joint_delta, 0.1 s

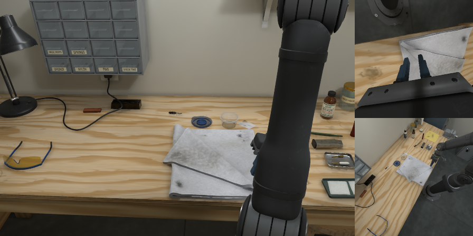R joints 62 21 121 23 47 -42, 229 -253 77, 20 24 -95, 57 76 31, 24. Camera -208 415 760, 65 -54 -54, -65 -76 -3

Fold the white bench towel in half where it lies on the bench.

R420482476471517525500
